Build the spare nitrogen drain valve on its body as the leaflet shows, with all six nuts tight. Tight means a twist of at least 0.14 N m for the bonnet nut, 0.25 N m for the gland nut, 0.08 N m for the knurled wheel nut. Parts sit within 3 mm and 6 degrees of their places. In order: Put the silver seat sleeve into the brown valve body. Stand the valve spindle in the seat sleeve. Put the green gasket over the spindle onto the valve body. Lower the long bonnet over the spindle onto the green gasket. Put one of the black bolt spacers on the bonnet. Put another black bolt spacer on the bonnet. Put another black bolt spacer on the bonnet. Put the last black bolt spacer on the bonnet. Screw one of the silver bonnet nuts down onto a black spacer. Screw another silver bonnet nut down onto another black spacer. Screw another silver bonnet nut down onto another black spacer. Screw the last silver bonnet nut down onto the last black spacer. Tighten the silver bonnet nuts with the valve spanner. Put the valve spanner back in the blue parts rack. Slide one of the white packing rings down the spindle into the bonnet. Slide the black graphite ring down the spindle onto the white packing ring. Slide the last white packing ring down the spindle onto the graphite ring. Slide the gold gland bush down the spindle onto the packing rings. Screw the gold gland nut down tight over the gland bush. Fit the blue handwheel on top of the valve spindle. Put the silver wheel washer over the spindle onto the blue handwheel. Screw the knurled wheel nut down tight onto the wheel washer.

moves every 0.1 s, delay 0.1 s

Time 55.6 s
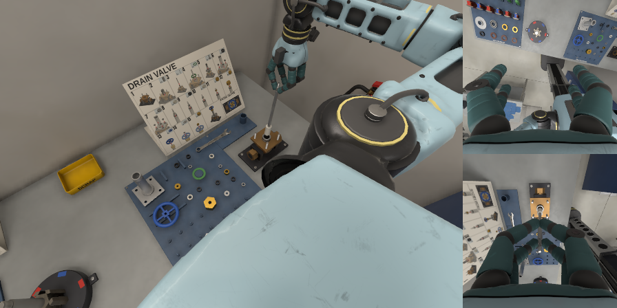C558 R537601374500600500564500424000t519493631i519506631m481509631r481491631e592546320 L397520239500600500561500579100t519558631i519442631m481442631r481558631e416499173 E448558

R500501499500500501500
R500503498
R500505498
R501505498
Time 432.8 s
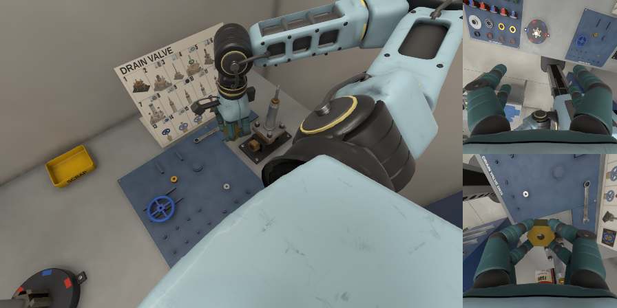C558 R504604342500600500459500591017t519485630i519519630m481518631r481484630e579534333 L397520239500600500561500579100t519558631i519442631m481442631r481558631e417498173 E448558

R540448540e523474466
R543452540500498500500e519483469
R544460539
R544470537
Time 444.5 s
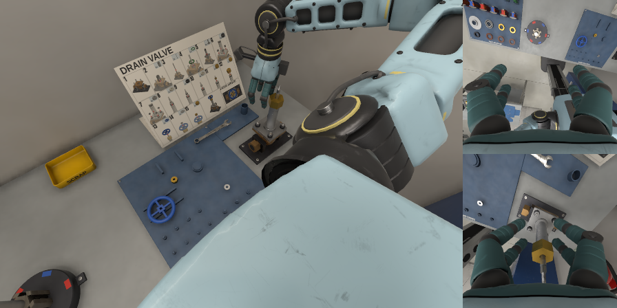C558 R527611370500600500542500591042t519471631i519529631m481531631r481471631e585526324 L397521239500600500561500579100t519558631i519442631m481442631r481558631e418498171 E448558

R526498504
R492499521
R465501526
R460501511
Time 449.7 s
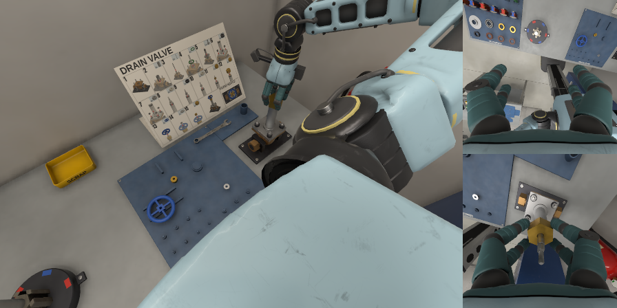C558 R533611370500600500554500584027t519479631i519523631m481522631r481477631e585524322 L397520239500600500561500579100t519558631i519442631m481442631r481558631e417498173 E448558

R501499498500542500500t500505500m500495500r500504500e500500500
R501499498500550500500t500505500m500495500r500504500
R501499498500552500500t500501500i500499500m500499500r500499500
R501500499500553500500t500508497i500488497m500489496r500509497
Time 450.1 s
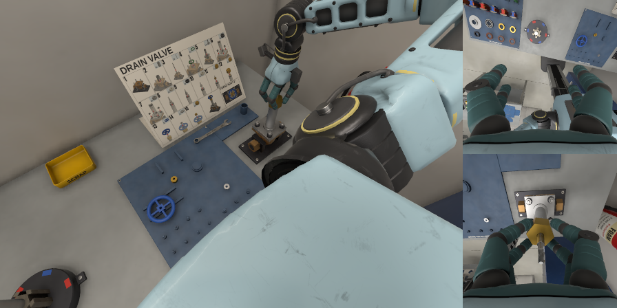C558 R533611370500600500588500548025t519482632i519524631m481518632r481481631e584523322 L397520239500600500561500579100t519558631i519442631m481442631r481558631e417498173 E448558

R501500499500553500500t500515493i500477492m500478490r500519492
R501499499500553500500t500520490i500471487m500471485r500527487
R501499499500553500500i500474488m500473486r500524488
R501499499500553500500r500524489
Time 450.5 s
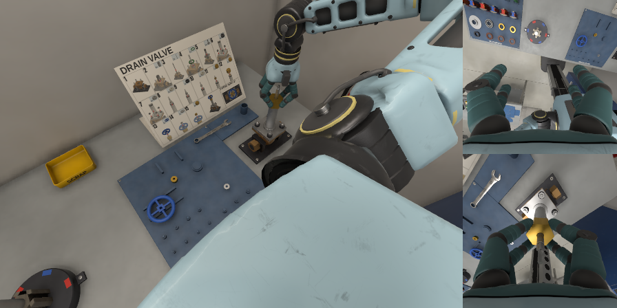C558 R533611370500600500599500485020t520484630i519519630m481516630r481484630e583521322 L397520239500600500561500579100t519558631i519442631m481442631r481558631e417498173 E448558

R502498499500553500500e498497501
R502498499500553500500t499518492i500475489m500475487
R502498498500553500500
R502498498500553499500
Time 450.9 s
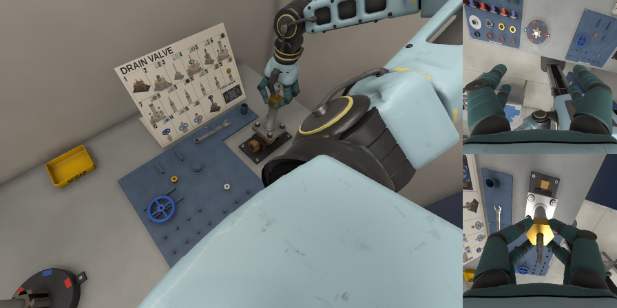C558 R534611370500600500569500428019t520484630i519519630m481515630r481484630e583520322 L397521239500600500561500579100t519558631i519442631m481442631r481558631e417498172 E448558

R502498498500553499500
R502498498500554500500
R502498497500554500500
R503498497500553500500
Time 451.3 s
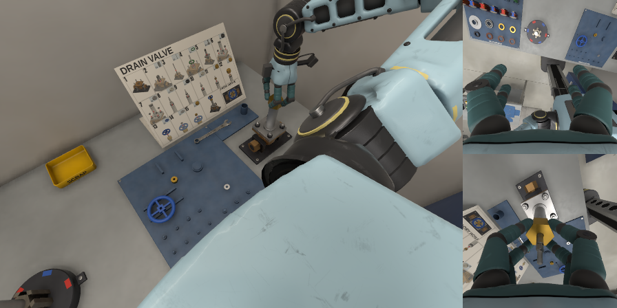C558 R533611370500600500510500401019t519483630i519519630m481516630r481484630e581517322 L397521239500600500561500579100t519558631i519442631m481442631r481558631e417498172 E448558

R502498497500553500500e495495501
R502498497500553500500
R502498496500554500500
R502498496500554500500
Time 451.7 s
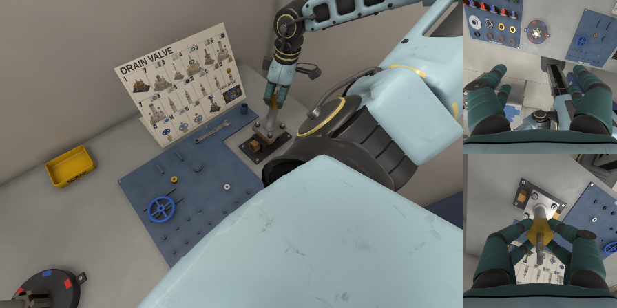C558 R533611370500600500448500415019t519483630i519518630m481516631r481484630e579515322 L397520239500600500561500579100t519558631i519442631m481442631r481558631e417498172 E448558

R502498496499552500500
R501498496499542500500
R501499497500498500500i500478490m500471486r500521490
hold
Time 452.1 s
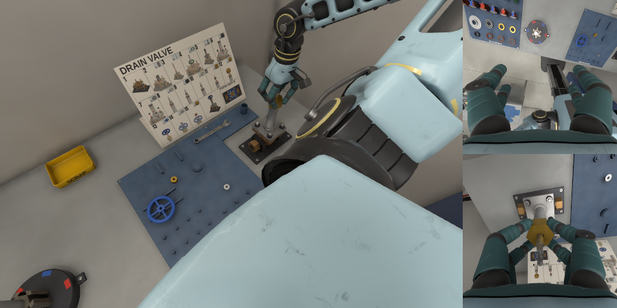C558 R534611370500600500411500454018t519482630i519517630m481518631r481486629e577512323 L397520239500600500561500579100t519558631i519442631m481442631r481558631e417498172 E448558

hold
hold
Rm500473486r500523488
hold
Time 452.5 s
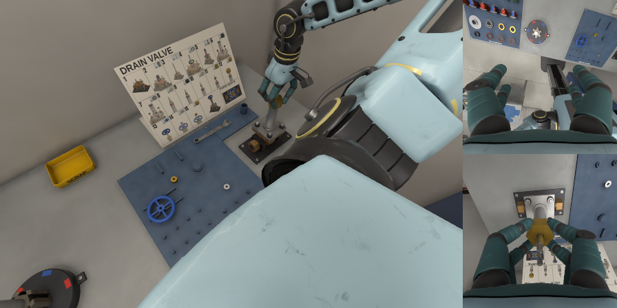C558 R534611370500600500419500441018t520484630i519518630m481517631r481484630e577513323 L397520239500600500561500579100t519558631i519442631m481442631r481558631e417498172 E448558

R501498497500501500500
R500498497500503500500
R500499497500504500500
R500499497500505500500
R500498497500505500500
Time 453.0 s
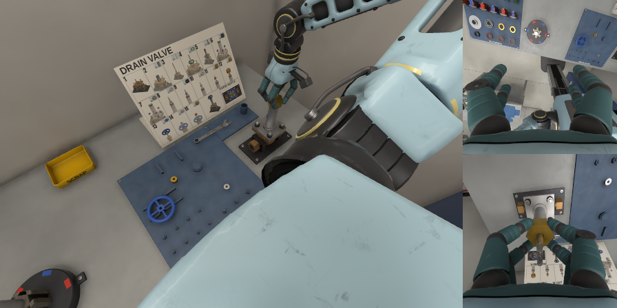C558 R533611370500600500417500444018t520483630i519518630m481517631r481484629e577513323 L397520239500600500561500579100t519558631i519442631m481442631r481558631e417498172 E448558

R500498497500505500500i501478490m501472486r501522490
R500498497500505500500
R500498497500506500500
R500498497500506500500
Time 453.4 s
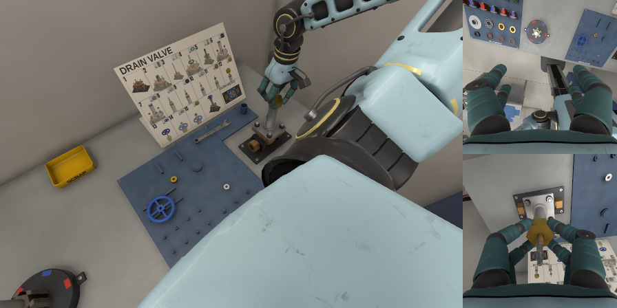C558 R533611370500600500414500449018t519483630i519517630m481517631r481485629e577512323 L397520239500600500561500579100t519558631i519442631m481442631r481558631e417498172 E448558

hold
R500499498500504500500
R500499498500499500500
hold
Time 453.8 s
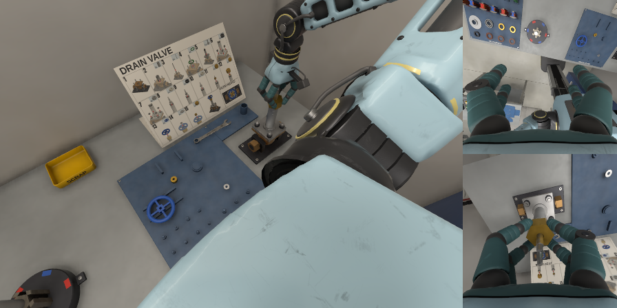C558 R533611370500600500412500452019t519482630i519517630m481518631r481485629e576512323 L397520239500600500561500579100t519558631i519442631m481442631r481558631e417498172 E448558

hold
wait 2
R500497498t499511496i501488495m501483493r501512495
R500496498t500501500i500499500m500498500r500501500
R500494498t500498500i500502500m500502500r500498500
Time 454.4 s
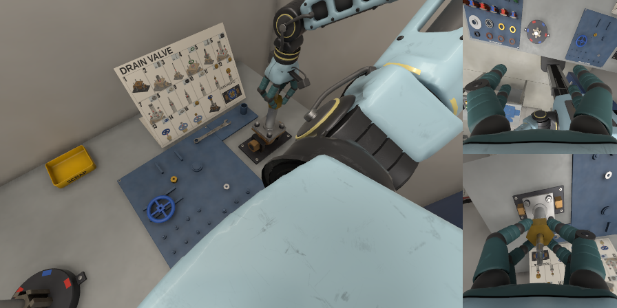C558 R533611370500600500414500450019t519482630i519518630m481518631r481485630e577512323 L397520239500600500561500579100t519558631i519442631m481442631r481558631e417498172 E448558

R500492498t500496500i500504500m500504500r500496500
R500483498t500494500i500506500m500507500r500493500
R500474498t500494500i500507500m500507499r500492500
R500465498i500505501m500505500r500493501
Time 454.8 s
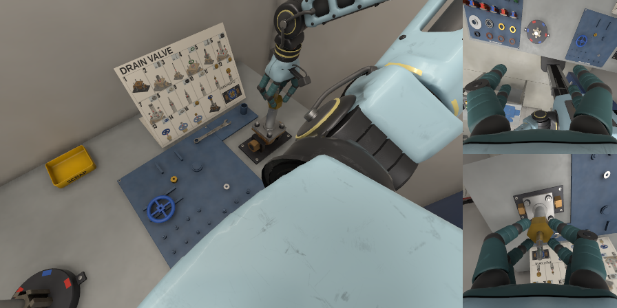C558 R533607370500600500413500451029t519477631i519522630m481523631r481479630e577511321 L397520239500600500561500579100t519558631i519442631m481442631r481558631e417498173 E448558

R501463498m500502500r500496501
R501473499
hold
R500496499
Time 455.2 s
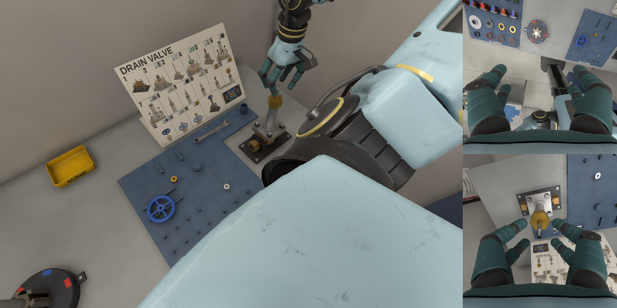C558 R533596370500600501413500451037t519474631i519526631m481527631r481474631e578508317 L397520239500600500561500579100t519558631i519442631m481442631r481558631e417498173 E448558

hold
hold
hold
hold
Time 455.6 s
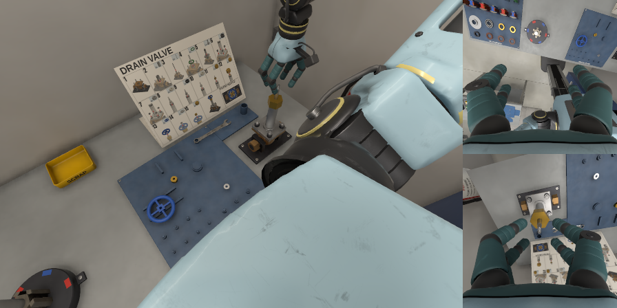C558 R533596370500600500413500451037t519474631i519526631m481527631r481474631e578508317 L397520239500600500561500579100t519558631i519442631m481442631r481558631e417498173 E448558

R500500499
R499500500
hold
hold
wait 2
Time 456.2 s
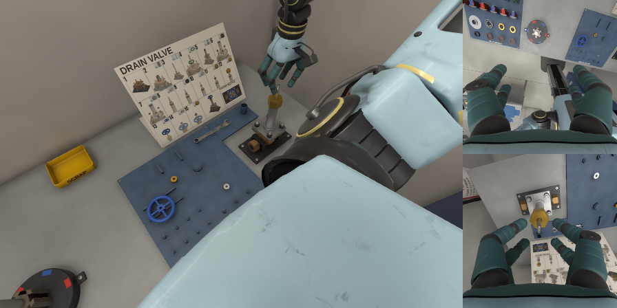C558 R533596370500600500413500451037t519474631i519526631m481527631r481474631e578508317 L397520239500600500561500579100t519558631i519442631m481442631r481558631e417498173 E448558

hold
Rt500494502i500505502m500505502r500494502
Rt500482503i500518503m500518503r500481503
Rt500472502i500531501m500531501r500468501
Rt499467498i500534498m500534498r500466498
Rt499476497i500526497m500526497r500475497
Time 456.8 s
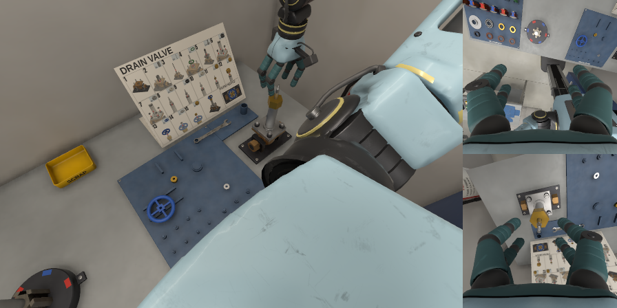C558 R533596370500600500413500451077t519453634i519546634m481546634r481454634e578508317 L397520239500600500561500579100t519558631i519442631m481442631r481558631e417498173 E448558

hold
Rt500495499r500494499
hold
Re503503500
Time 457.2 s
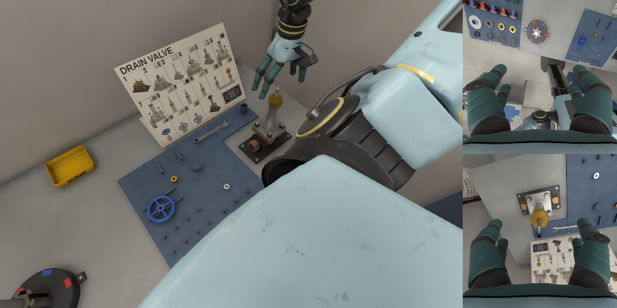C558 R533596370500600500413500451112t518434631i519565631m481565631r481435631e578508317 L397520239500600500561500579100t519558631i519442631m481442631r481558631e417498173 E448558

Re510513501
Re518525502
Re521533503
Re520536504
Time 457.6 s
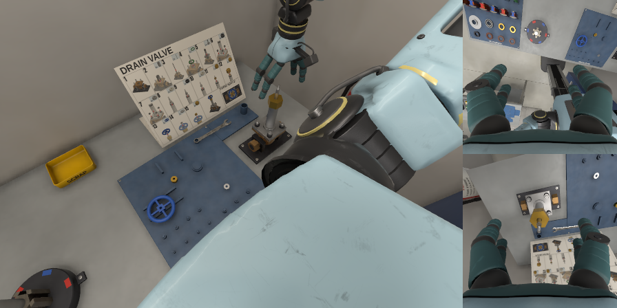C558 R533596370500600500413500451112t518434631i519566631m481566631r481434631e583515318 L397520239500600500561500579100t519558631i519442631m481442631r481558631e417498173 E448558

R501500499e518536504
Re515535504
Re511533504
hold
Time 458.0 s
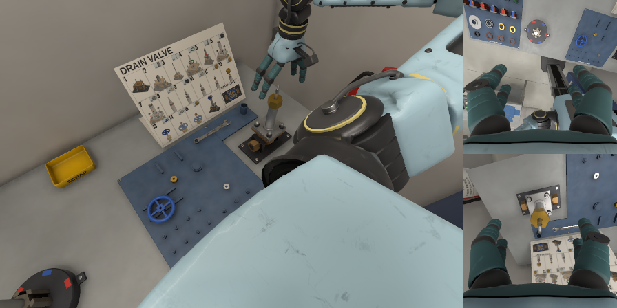C558 R533596370499600500413500451112t518434631i519566631m481566631r481434631e589527319 L397521239500600500561500579100t519558631i519442631m481442631r481558631e416499173 E448558

hold
hold
hold
R496493494t500508500i500493500m500493500r500507500e501503500
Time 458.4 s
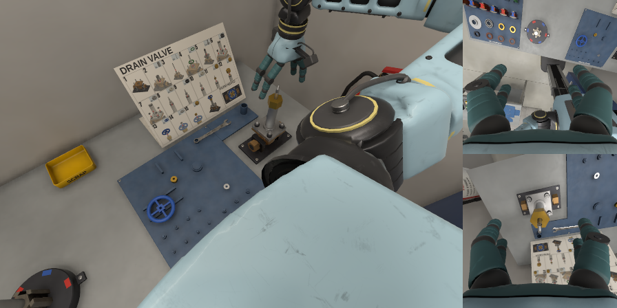C558 R533596370500600500413500451112t518434631i519566631m481566631r481434631e589529319 L397520239500600500561500579100t519558631i519442631m481442631r481558631e417498173 E448558

R490487489t500512500i500488500m500488500r500512500
R480484480500496500500t500512500
R469487472499490500500t500511500i500490500m500490500r500510500
R458494462499483499500t500512499i500490499m500489499r500511499
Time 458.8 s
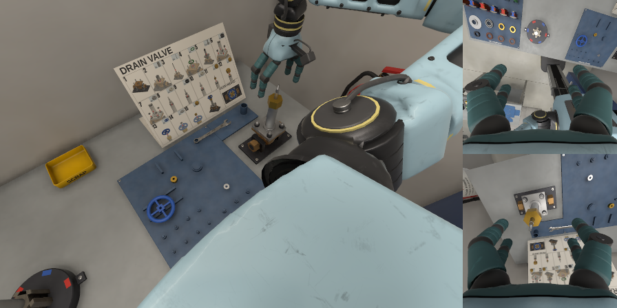C558 R527592365500600500415500447091t518447631i519554632m481554631r481446631e589530320 L397520239500600500561500579100t519558631i519442631m481442631r481558631e416498173 E448558

R449501456498477499500t500512495i500489499m500489499r500511499
R444511453498472498500t500512488i500489494m500489494r500511494
R443520454497469498500t500516483i500487487m500487487r500513487
R444530457497466498500t500514485i500484483m500484483r500516483
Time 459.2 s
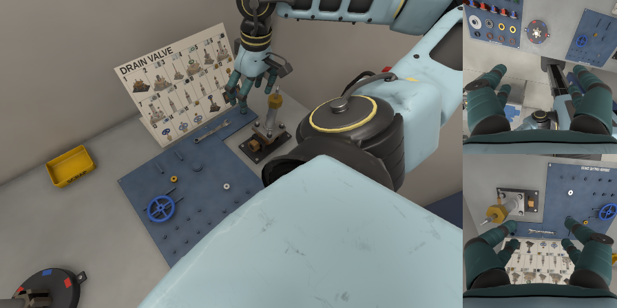C558 R508595350503600499436501423061t519464621i519541627m481541627r481459627e581537332 L397520239500600500561500579100t519558631i519442631m481442631r481558631e417498173 E448558

R446538460498465498500t500511489i500486485m500486485r500514485
R448544463498463498500t500509494i500490489m500490489r500510489
R450548464499462498500t500508497i500492493m500492493r500508493e440555527
R451550464499462498500t500508498i500492495m500492495r500508495
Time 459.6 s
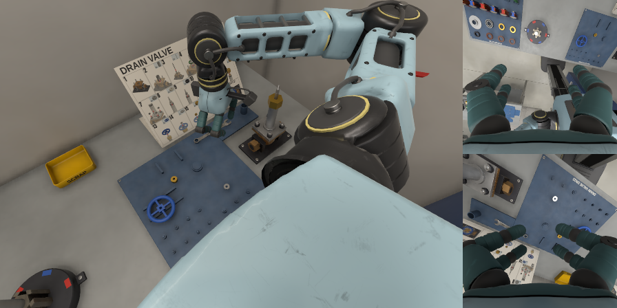C558 R490610336508600498476500403033t519477610i519527612m481526612r481474612e561556346 L397520239500600500561500579100t519558631i519442631m481442631r481558631e417498173 E448558

R452551464500463498500t500505499i500491497m500492497r500508497
R453550464500463498500t500503498i500498498m500498498r500502498
R454550463501464498500t500501500i500496500m500496500r500504500
R455549463502466498500t500503499i500496498m500495498r500505498
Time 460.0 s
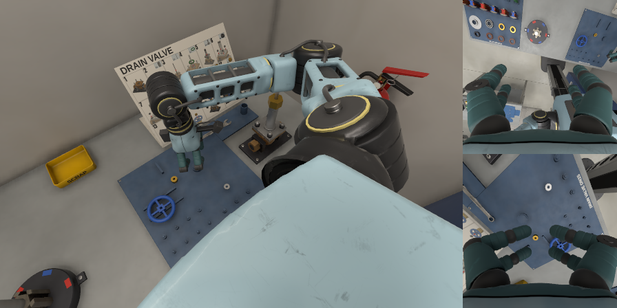C558 R473628324512599502521499402022t519482608i519521609m481521609r481479609e539573347 L397521239500600500561500579100t519558631i519442631m481442631r481558631e417498173 E448558

R456549464502469498500t500500501i500497500m500497500r500503500
R459545467502473499500t500502499i500496498m500496498r500504498
R464541470502477500500t500498501i500500501m500501501r500499501
R471536476501482500500m500501501r500499501
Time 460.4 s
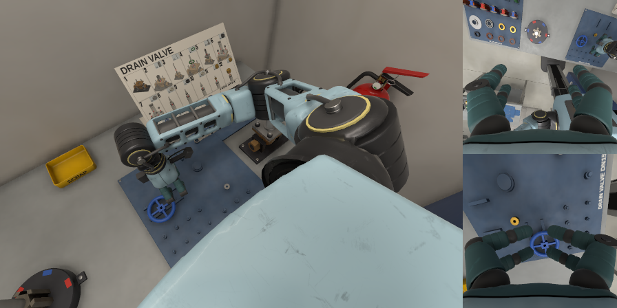C558 R458644312513599508553500415017t519484608i519517608m481517608r481483608e520584340 L397521239500600500561500579100t519558631i519442631m481442631r481558631e417498173 E448558

R478531481501487501500
R486523487501492501500
R492517492
R496511497
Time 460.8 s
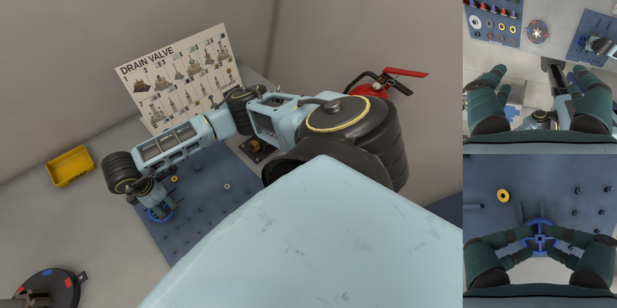C558 R451653307512599510563500423019t519482609i519517609m481518609r481482609e512588335 L397521239500600500561500579100t519558631i519442631m481442631r481558631e417498173 E448558

R499506499
hold
R501501500
hold
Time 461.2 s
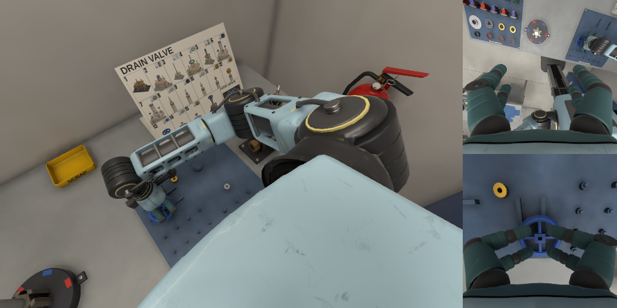C558 R450655306512599510563501423019t519482609i519517609m481518609r481482609e511588335 L397521239500600500561500579100t519558631i519442631m481442631r481558631e417498173 E448558

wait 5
R501500501
hold
hold
R501499500
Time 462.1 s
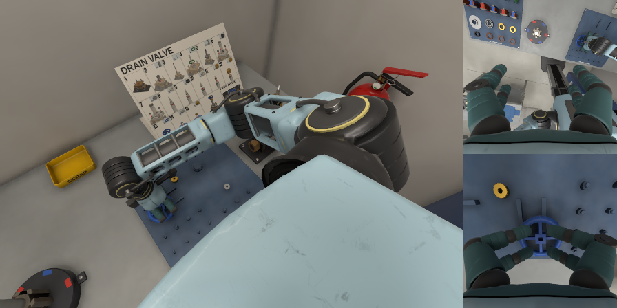C558 R450655307512599510563501422019t519482609i519517609m481518609r481482609e512588335 L397521239500600500561500579100t519558631i519442631m481442631r481558631e417498173 E448558

hold
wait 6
R503508500499498500500
R504516500499496500500
R504520501
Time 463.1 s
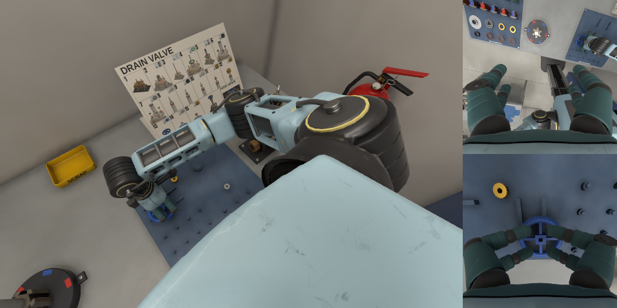C558 R451658307512599510565500424019t519482609i519517609m481518609r481482609e512589334 L397521239500600500561500579100t519558631i519442631m481442631r481558631e417498173 E448558

R503516500500498500500
R502510500
hold
hold
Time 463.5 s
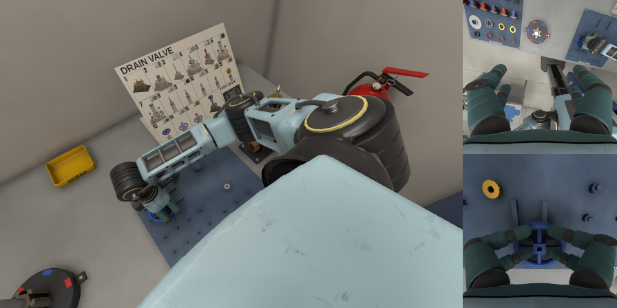C558 R451662307512599510566500425019t519482609i519517609m481518609r481482609e512590333 L397521239500600500561500579100t519558631i519442631m481442631r481558631e417498173 E448558

R501500500
hold
Rt500505500i500495500m500495500r500505500
hold
Rt500505500i500495500
Rt500505500i500495500m500495500
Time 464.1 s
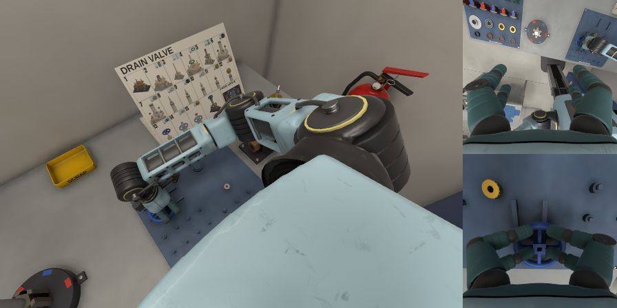C558 R451662307512599510566500425012t519486609i519514609m481514609r481486609e512590333 L397521239500600500561500579100t519558631i519442631m481442631r481558631e417498173 E448558

Rt500505500i500495500m500500501r500499500
Rt500505500i500495500m500501500
Rt500505500i500495500
Rt500505500i500495500m500501500
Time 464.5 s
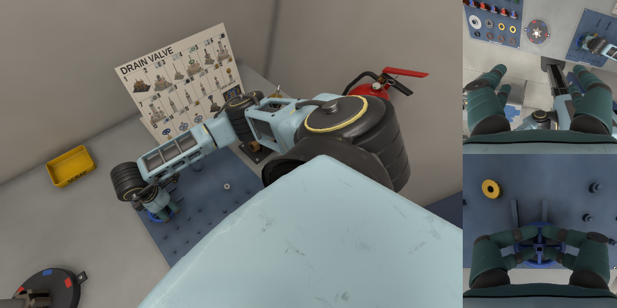C558 R451662307512599510566500425001t519491609i519509609m481513609r481486609e512590334 L397521239500600500561500579100t519558631i519442631m481442631r481558631e417499173 E448558

Rt500501499i500499499m500497499r500502499
Rt500501498i500497497m500495498r500505498
Rt500500498i500499498m500496499r500503499
Rt500501499i500498498m500497499r500503499
Ri500498499
hold
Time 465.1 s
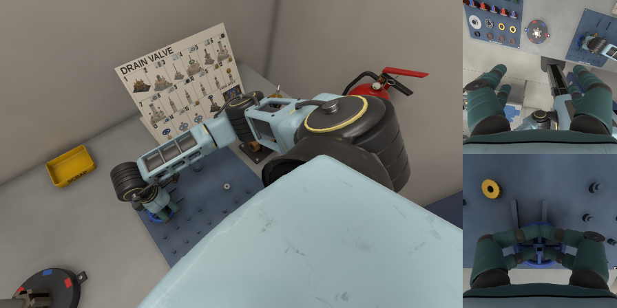C558 R451662307512599510566500425000t519493609i519506608m481512609r481486609e512590334 L397521239500600500561500579100t519558631i519442631m481442631r481558631e417498173 E448558

hold
R501499500
R501497500
R501495500
R501493500r500503499
R501492499
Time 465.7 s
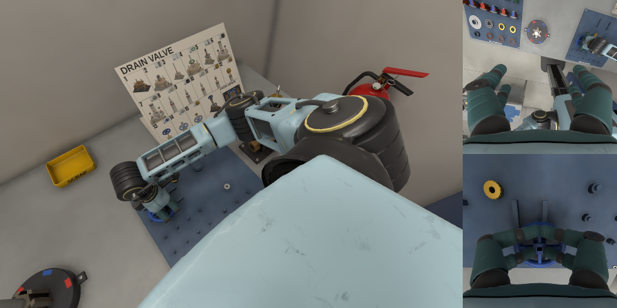C558 R451661307512599510566500425000t519493609i519506608m481512609r481487609e512589334 L397521239500600500561500579100t519558631i519442631m481442631r481558631e417498173 E448558

R501491499
R501492499
R501493500
hold
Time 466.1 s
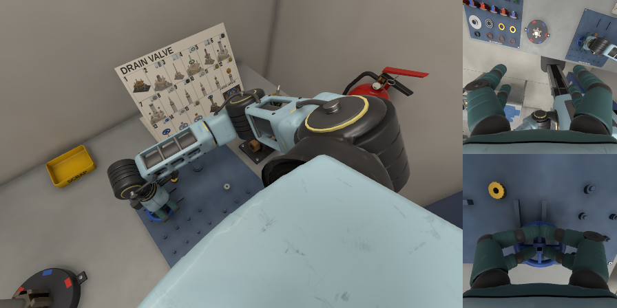C558 R451658307512599510566500425000t519493609i519506608m481512609r481487609e512589334 L397521239500600500561500579100t519558631i519442631m481442631r481558631e417498173 E448558

hold
hold
R504491501
R507483504
R515475509
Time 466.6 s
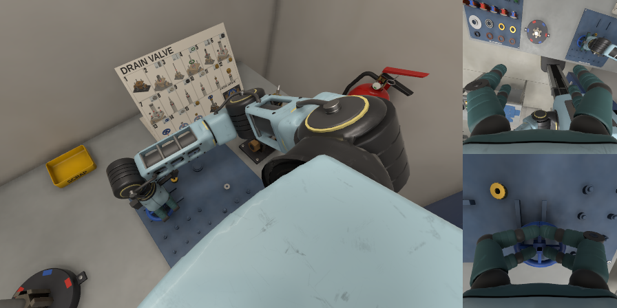C558 R452656307512599510566500425000t519493609i519506608m481512609r481487609e513588336 L397521239500600500561500579100t519558631i519442631m481442631r481558631e417498173 E448558

R521472513
R527471517
R528470518
R530471518
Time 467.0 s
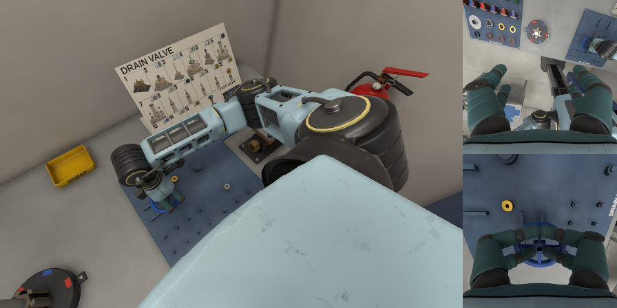C558 R459646312511599510566500425000t519493609i519506608m481512609r481487609e522583342 L397521239500600500561500579100t519558631i519442631m481442631r481558631e417498173 E448558

R529471519
R530472519
R530471519
R530471519
